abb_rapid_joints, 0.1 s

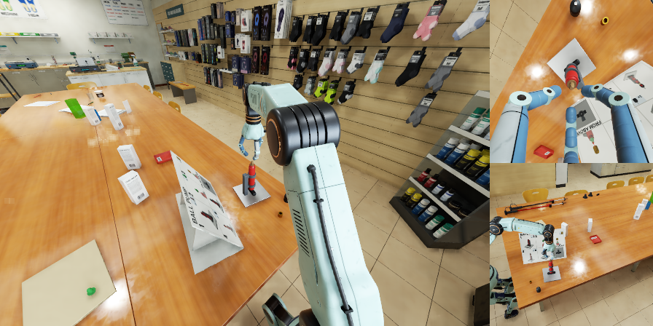R joints 31 24 65 5 81 -128, 484 -274 252, 0 -1 -100, -13 99 0, 37, tips 0 -26 146, 23 13 146, -23 13 146. Torso joints 155. Base. Camera 48 152 650, 61 -53 -59, -66 -75 0
MoveAbsJ [30.7,24.2,64.8,5.5,81.2,-128.5], vmax, fine, tool0;
g_MoveTo 36.8;
Set_thumb [0.0,-26.5,146.2];
Set_index [22.8,13.0,146.4];
Set_middle [-23.2,12.9,146.2];
Set_torso [155.0];
Set_base [0.0,0.0,0.0];

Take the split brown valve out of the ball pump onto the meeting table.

MoveAbsJ [30.7,24.6,64.5,5.6,81.1,-128.4], vmax, fine, tool0;
g_MoveTo 36.9;
Set_thumb [0.0,-27.1,146.2];
Set_index [23.5,13.1,146.3];
Set_middle [-23.3,13.5,146.2];
Set_base [0.1,0.0,0.0];
